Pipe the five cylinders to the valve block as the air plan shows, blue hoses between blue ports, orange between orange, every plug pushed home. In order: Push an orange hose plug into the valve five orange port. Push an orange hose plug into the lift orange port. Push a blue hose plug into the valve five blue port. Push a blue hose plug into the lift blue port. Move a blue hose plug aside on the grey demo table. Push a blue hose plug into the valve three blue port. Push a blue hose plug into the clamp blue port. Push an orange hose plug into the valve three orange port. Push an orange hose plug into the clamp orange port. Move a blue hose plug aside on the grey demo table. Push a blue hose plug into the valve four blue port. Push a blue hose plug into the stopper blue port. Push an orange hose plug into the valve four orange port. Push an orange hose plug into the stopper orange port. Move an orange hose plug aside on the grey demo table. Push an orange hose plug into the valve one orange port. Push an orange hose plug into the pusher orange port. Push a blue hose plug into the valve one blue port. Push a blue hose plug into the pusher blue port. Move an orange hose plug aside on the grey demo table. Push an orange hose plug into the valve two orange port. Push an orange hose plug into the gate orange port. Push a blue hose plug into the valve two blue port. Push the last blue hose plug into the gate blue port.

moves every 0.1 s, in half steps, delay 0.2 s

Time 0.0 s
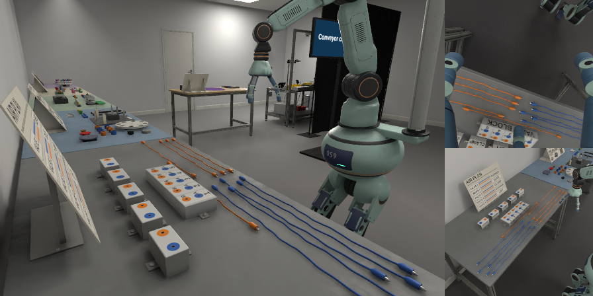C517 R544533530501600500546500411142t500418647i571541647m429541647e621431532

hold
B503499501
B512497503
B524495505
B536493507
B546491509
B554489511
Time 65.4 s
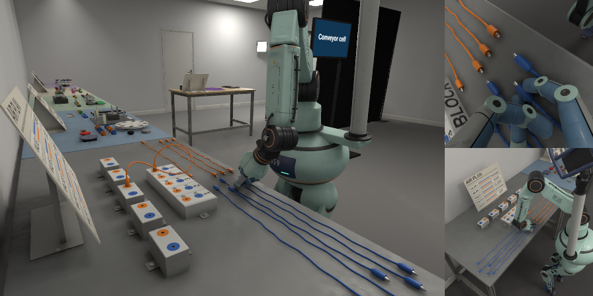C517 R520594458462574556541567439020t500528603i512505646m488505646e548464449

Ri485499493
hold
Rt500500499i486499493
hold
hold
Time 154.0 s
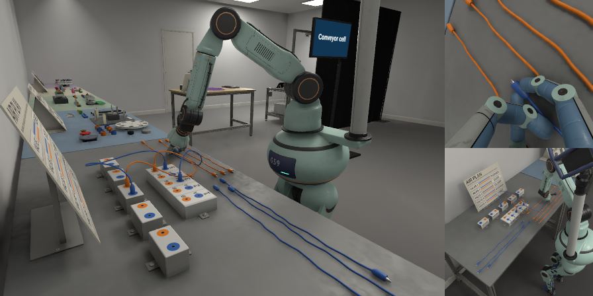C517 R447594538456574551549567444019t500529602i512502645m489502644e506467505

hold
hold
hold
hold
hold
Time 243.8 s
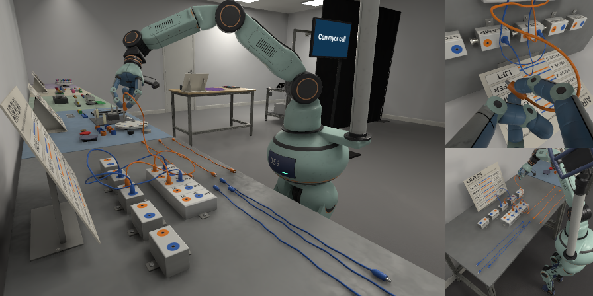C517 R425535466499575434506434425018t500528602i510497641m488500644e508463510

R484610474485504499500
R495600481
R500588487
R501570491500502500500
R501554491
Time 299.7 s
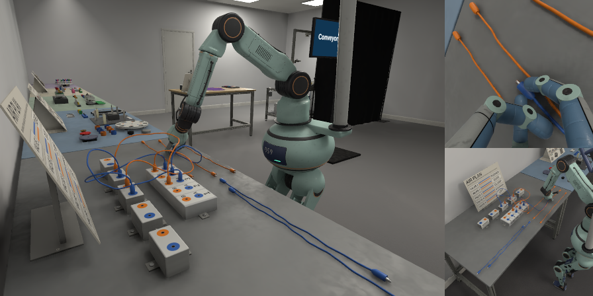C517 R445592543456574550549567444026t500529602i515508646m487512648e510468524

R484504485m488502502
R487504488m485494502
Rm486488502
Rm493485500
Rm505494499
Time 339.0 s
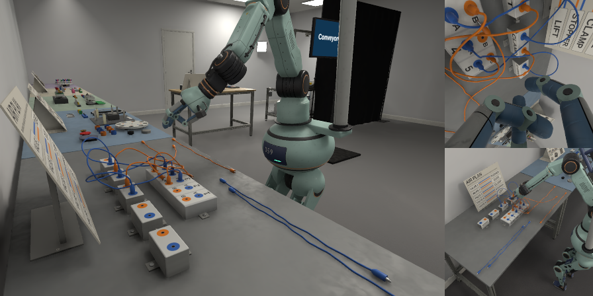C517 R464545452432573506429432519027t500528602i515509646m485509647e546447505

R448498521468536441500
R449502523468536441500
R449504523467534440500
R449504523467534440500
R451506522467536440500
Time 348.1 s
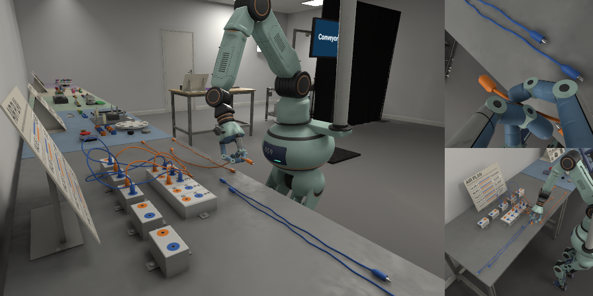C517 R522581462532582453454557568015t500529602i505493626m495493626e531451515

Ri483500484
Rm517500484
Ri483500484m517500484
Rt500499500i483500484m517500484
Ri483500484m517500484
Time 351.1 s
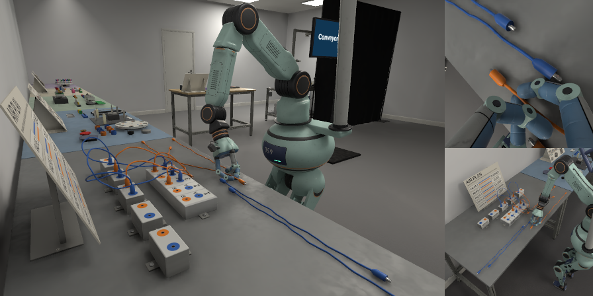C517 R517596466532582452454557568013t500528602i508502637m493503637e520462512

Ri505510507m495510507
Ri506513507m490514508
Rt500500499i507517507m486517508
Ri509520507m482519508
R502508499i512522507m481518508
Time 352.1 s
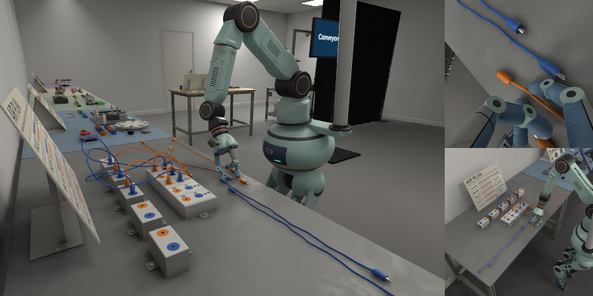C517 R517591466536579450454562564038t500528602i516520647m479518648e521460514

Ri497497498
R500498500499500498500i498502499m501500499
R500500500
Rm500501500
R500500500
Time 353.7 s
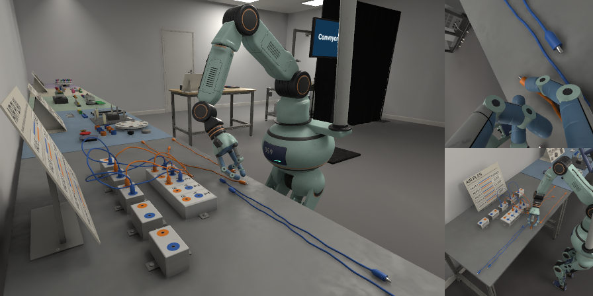C517 R523588460554574460440567545026t500528603i515509647m485509647e521463509

R500526500
R500524500
R500516500
Ri500503501m500504501
Ri500508503m499509503
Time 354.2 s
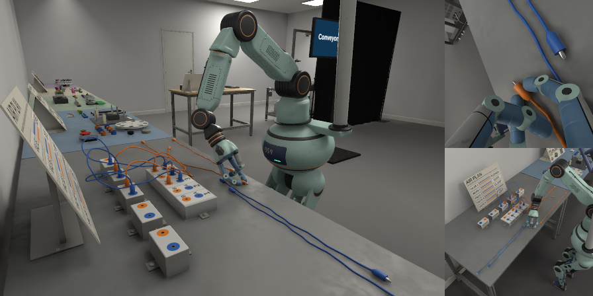C517 R523594459555574463438567542023t500528602i515505645m486505645e519469506

Ri501512504m498513503
Ri489503501m511503500
Ri478492487m522493487
Ri480493487m520493487
Ri482497488m518496489
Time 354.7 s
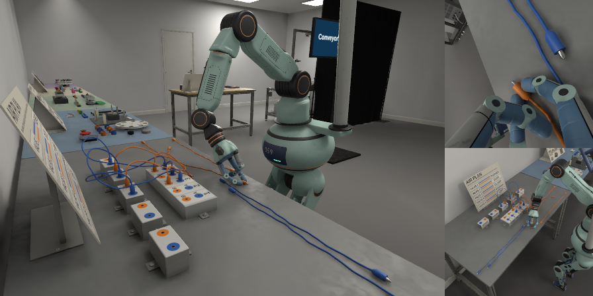C517 R523594459555574462438567542020t500528603i512504646m488504646e519469506

Ri483501491m517499491
Ri484502492
Rm516500492
hold
R500500500
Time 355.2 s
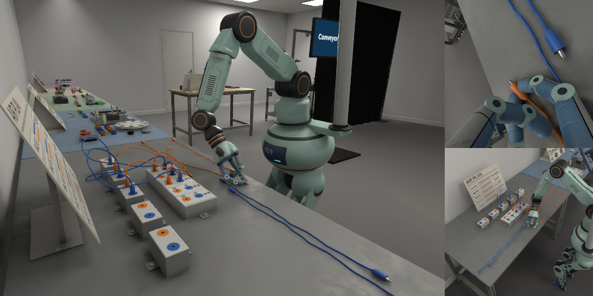C517 R524595459555574463438567542018t500528602i511501644m489501644e518469505

hold
hold
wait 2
Rt500500499i480494487m520494487
Rm520493486
Rm520494487
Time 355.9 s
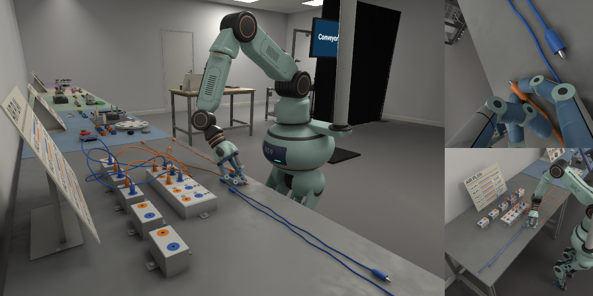C517 R524595459555574463438567542018t500528602i511501644m489502644e518469505

Rt500500501i481497489
Rm519498489
hold
Ri481499489
hold
hold
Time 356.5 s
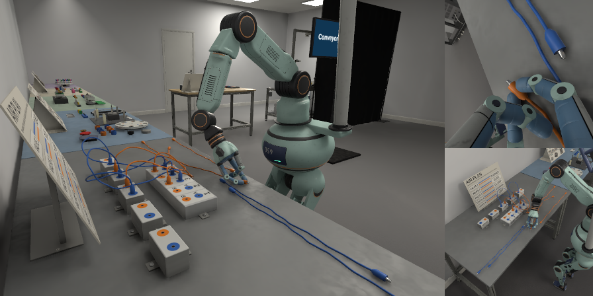C517 R524595459555574463438567542018t500528603i511498642m489499642e518469505

R500474500
R499446498501498502500
R496422499505494519500
R489408498511490536500
R465406492515488552500
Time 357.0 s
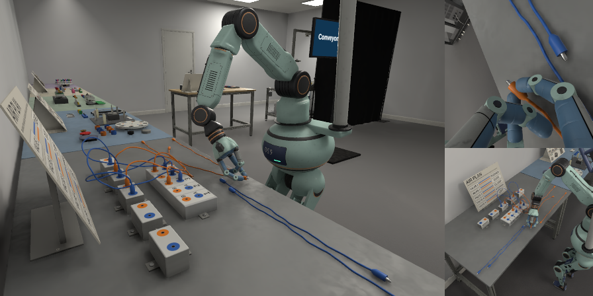C517 R523589458555575463438566542018t500528603i511498642m489499642e521465507

R438414487518486561500
R417428483519484563500
R406438481520484565500
R403448480520484567500
R401452479518484568500
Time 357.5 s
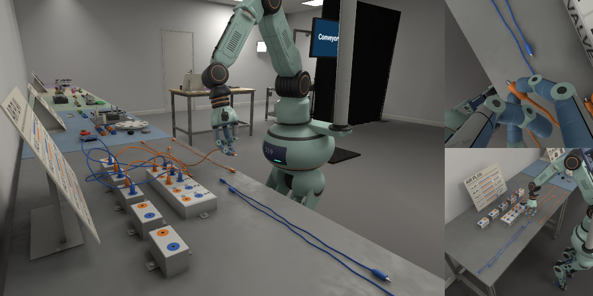C517 R510567457517596480411524539018t500528603i511498642m489499642e541444514

R401454481518484566500
R399456481518484568500
R398464482520484567500
R398476482520484567500
R403510486520484567500
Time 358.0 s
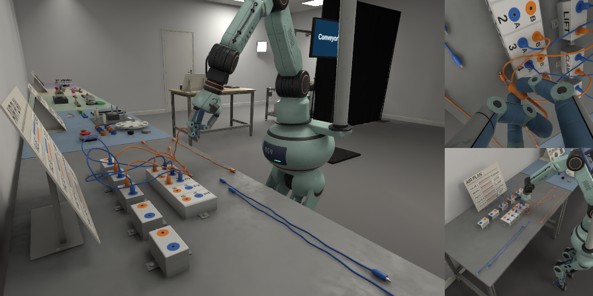C517 R481554454460592497411462524018t500528603i511498642m489499642e547443512

R415544489516484562500
R443574491510490539500
R468594495
R487592498500498506500
R498580501
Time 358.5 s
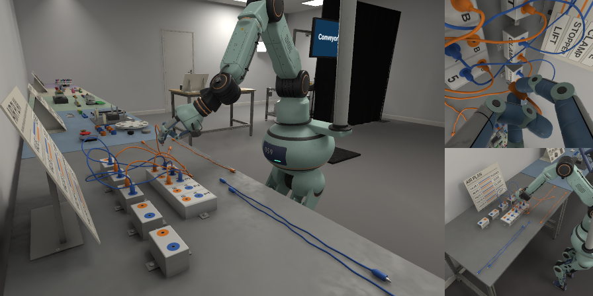C517 R457558452420560502440420505018t500528603i511498642m489499642e539455499

R509560495
R516540490500500500500
R512520493
R504506499
hold
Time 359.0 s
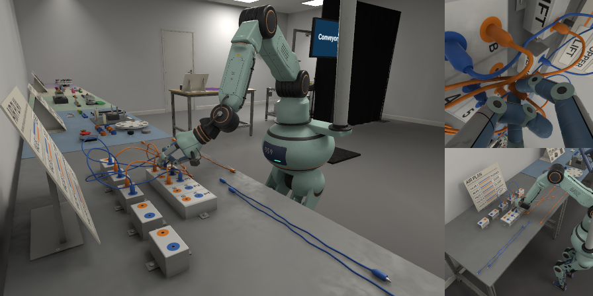C517 R457576450419558501442419504018t500528603i511498642m489499642e534468491

hold
hold
hold
R497510499501498504500
R496518499502498506500
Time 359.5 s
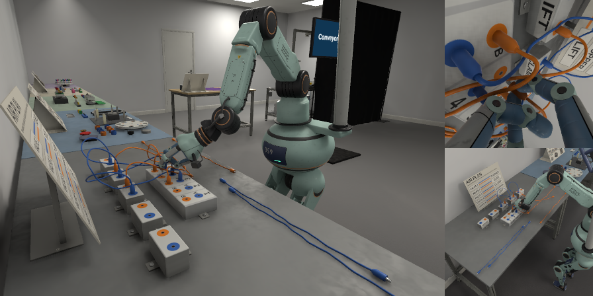C517 R457577450419558501442419504018t500528603i511498642m489499642e534468490

R496514499
hold
hold
hold
R500504500
R501510502
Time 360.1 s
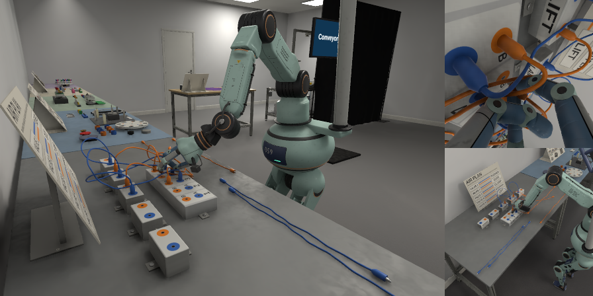C517 R457579450417556501444417503018t500528603i511498642m489499642e533471489

R501512502
R500512500
R502508499
hold
R500504500
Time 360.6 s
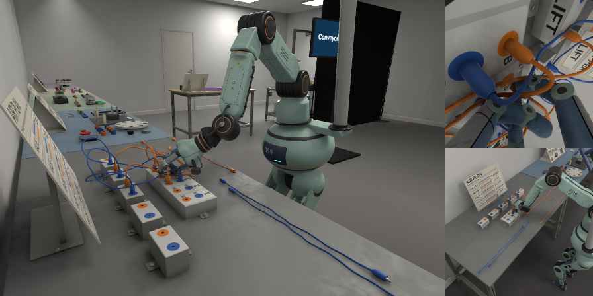C517 R457582450417556501444417503017t500528603i510498642m490499642e532472488

hold
hold
hold
R500496500
R500486500
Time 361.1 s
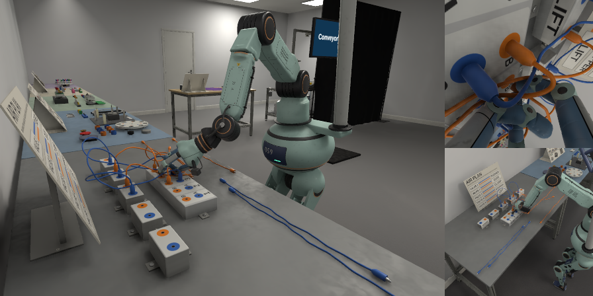C517 R457582450417556501444417503017t500528603i511499642m490500642e532473488

R500478500
R500474500
R500484500
hold
hold
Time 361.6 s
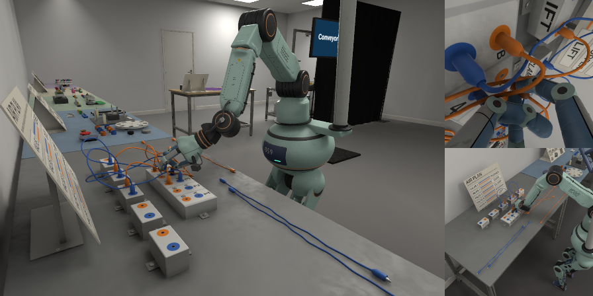C517 R457578450417556501444417503016t500528603i511499642m490500642e533470489

hold
R500466500
R500430500
R500406500
R500402500499502498500
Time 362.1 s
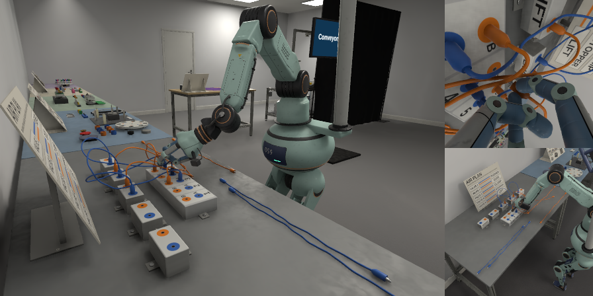C517 R457572450417556501444417503017t500528603i511499642m490500642e534467491

R500436500
R500478500499500498500
hold
hold
hold
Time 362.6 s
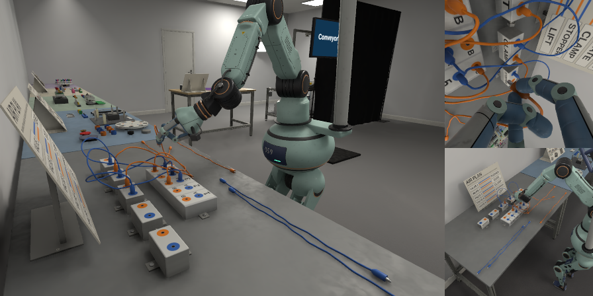C517 R457556450418557501443418504016t500528603i511499642m490500642e540456498

hold
hold
R501494502499502496500
R509462507490510478500
R518426515479518459500
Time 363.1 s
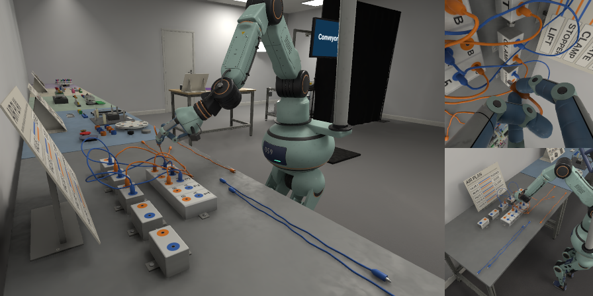C517 R457556450418557501443418504017t500528603i511499642m490500642e540456498

R541434530471522445500
R568470547468524437500
R585500558465526434500
R589514563467528433500
R591522567467528433500
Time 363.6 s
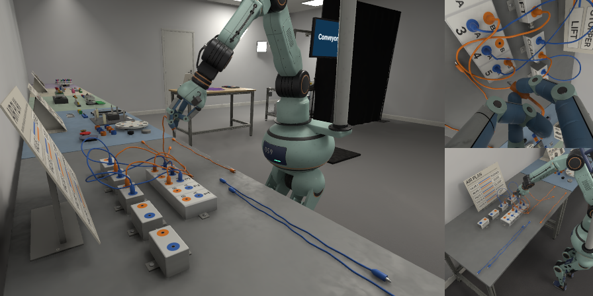C517 R469546458450587497418454532016t500528603i511499642m490499642e545443513

R591526567466528431500
R588532566466528431500
R586540560466526431500
R575562547466526431500
R553590528466526431500
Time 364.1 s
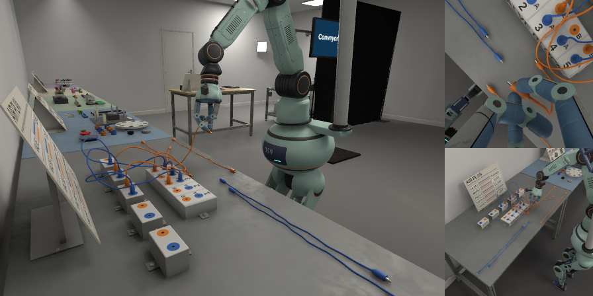C517 R496553474503596471421520559016t500528603i511499642m490499642e548436528

R529610509469524439500
R516618496474520452500
R517612483484512468500
R525598470
R535572455
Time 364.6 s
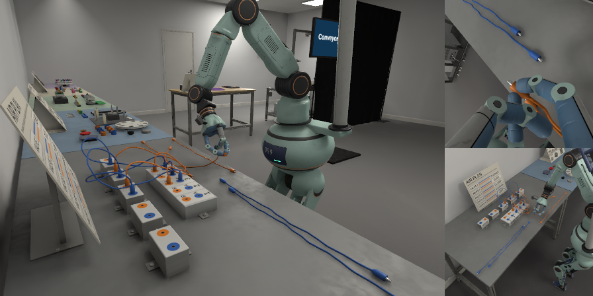C517 R507579477539572442458570558016t500528603i511499642m491499641e522452526

R542540446
R539518449
R533510456
R521504471
R509502488
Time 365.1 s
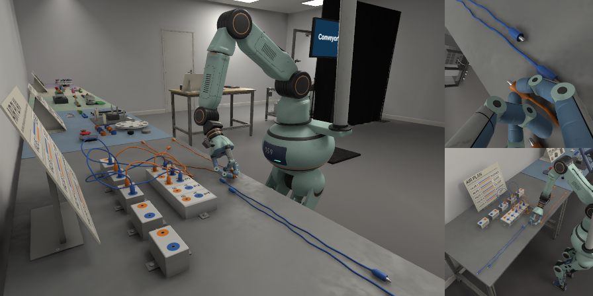C517 R516592464541570441461572558016t500528603i511499642m490499641e515466515

R502500499
hold
Ri486499493m513498493
Rt500500499i510506500m489506500
Ri510506499m490506499
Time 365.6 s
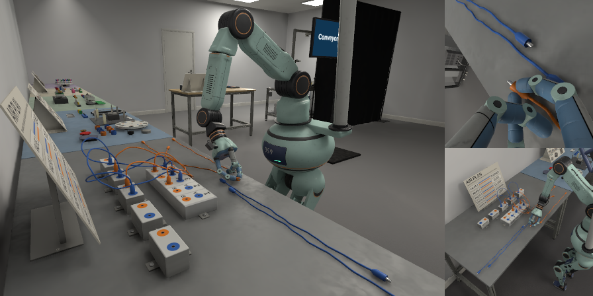C517 R518592461540570441461572558016t500528603i511499642m490499642e516466512

Ri510505498m490506498
Ri508507503m494505503
Ri505508506m499502503
Rt500500501i498508505m502500503
Ri493508504
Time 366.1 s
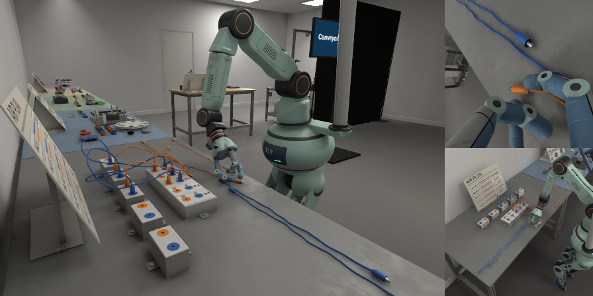C517 R518592461540570441461572558031t500528602i520504641m480507642e516466512

R499504498499502498500i492508503
Ri496506503
R500500500i500499501m501500501
Ri505494499
Ri507493498
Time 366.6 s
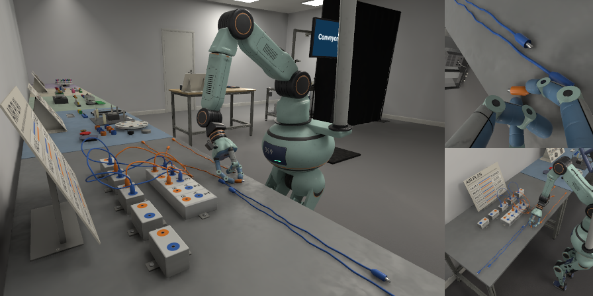C517 R518592461540569440461572558027t500528603i513511647m482506644e516466513

Ri503498499m501501501
Ri499502501m502502502
hold
R500478500501492502500i496505502
R497444499501482502500i497503501m501500500
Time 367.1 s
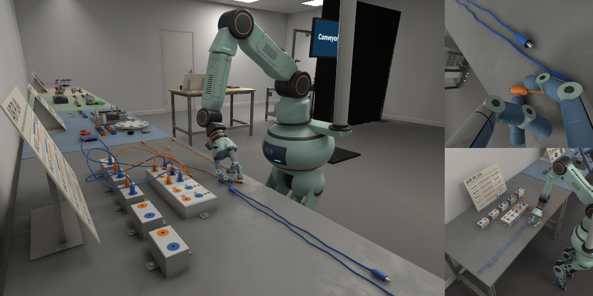C517 R518592461540569440461572558027t500528603i517506646m483508646e516466513

R496414495501464502500i499501500
R495398493501442504500i500499499
R485422495504430505500
R470472500506428504500m501501500
R468524501505440502500
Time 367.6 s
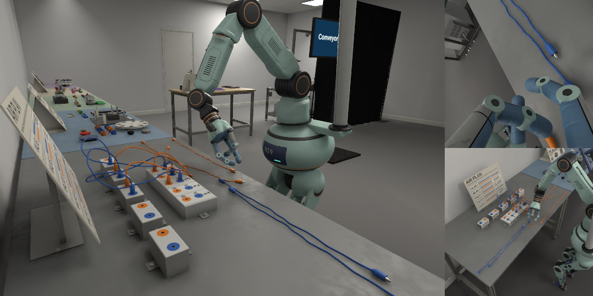C517 R518573461555572457442570542026t500528603i514509646m484508646e523457515

R478556499503454503500
R489564500501470502500
R496554499
R496536501
R498516501
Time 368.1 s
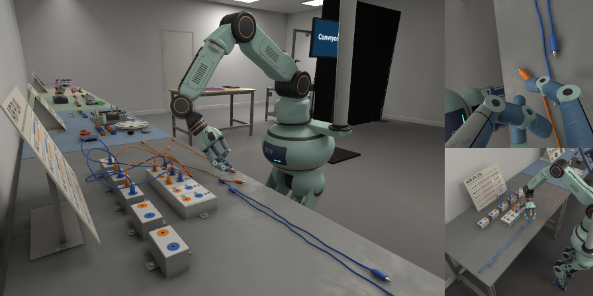C517 R512582462566574486428567516026t500528603i515509646m485509646e518469506

hold
hold
R504500501
R516506498
R530510495
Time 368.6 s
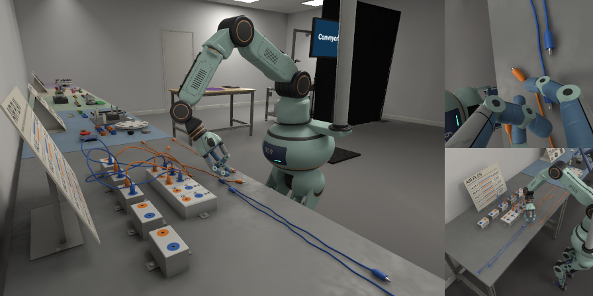C517 R512586462566574486428567516026t500528603i515509646m485509646e516473505

R538512494500502500500
R539514496
R525520497
R506526500
R500528500
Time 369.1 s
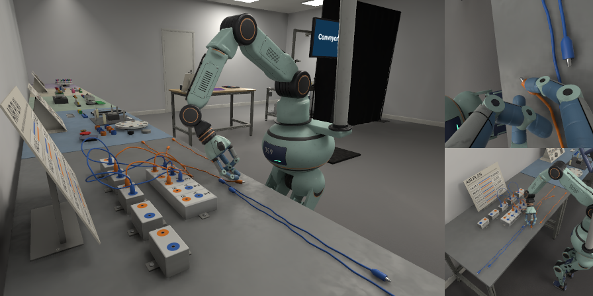C517 R521589461565574485428567516026t500528603i515509646m485509646e518472503

R500524500
R500514500
R500508500i501503502m498503502
Ri502506504m497507504
Ri503510505m496511505
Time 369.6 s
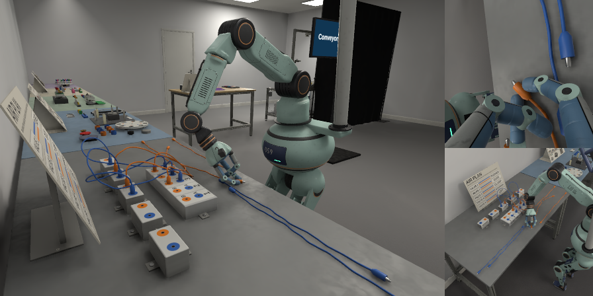C517 R521594461566574485428567516023t500528603i514505645m486505645e517475502

Ri490501500m510501500
Ri479491487m521492487
hold
Ri481495488m518495488
Ri482500491m517499491
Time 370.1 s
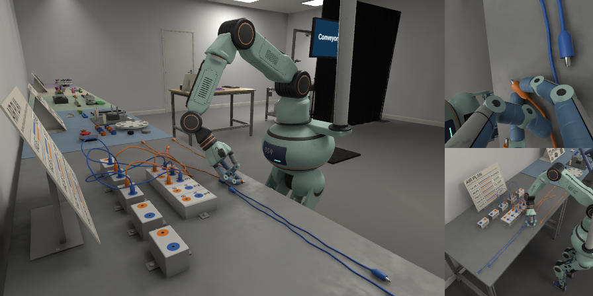C517 R521594461566574485428567516018t500528603i511502645m489502645e517475502

Ri483502492m517500491
Rt500500499
hold
hold
hold
Ri482495487m519494487
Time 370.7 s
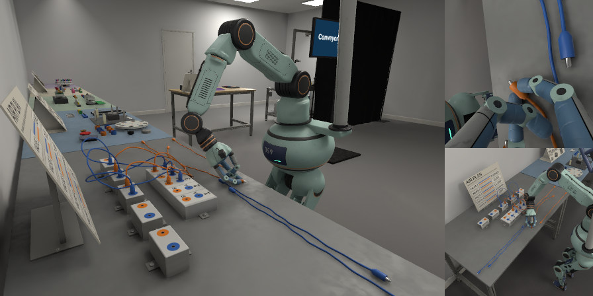C517 R521594461566574485428567516018t500528602i510500644m488501644e517476501

Rt500500501i481495487m520494487
Ri482496488
Ri483500491
Ri483501492
Ri484501493
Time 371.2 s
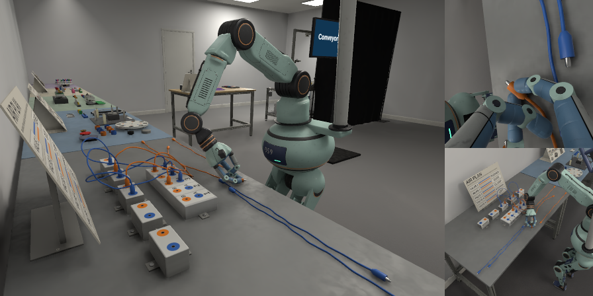C517 R521594461566574485428567516018t500528603i510496641m488500644e517476501

Rt500500499
hold
hold
Ri480498487m520495487
Ri479497486
Rt500500501i480498487m521495487
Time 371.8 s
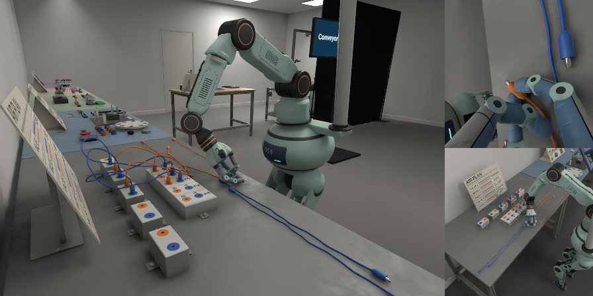C517 R521594461566574485428567516018t500528602i510497641m488500644e517476501

Rm521496487
Ri481500489
hold
hold
hold
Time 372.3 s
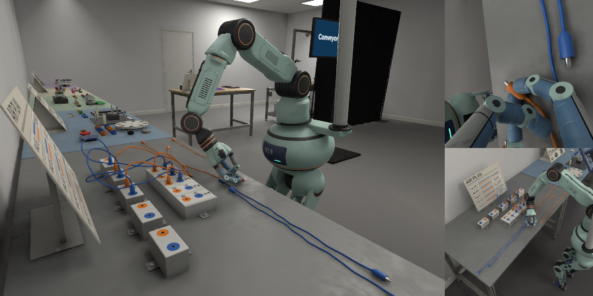C517 R521594461566574485428567516018t500528603i509495640m488499643e517476501

hold
Rt500500499i513507502m490506499
Ri511506500
Ri511506500m490505498
Ri508507503m494505501
Ri500506505m502504503
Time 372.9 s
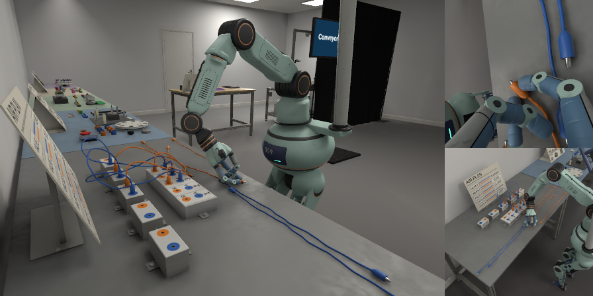C517 R521594461566574485428567516027t500528602i518500640m481503642e517476501

Rt500500501i495504504m509502503
Ri493502504m515503502
Ri489503502m516506500
Ri489505502m514507501
Ri491509502m505509503
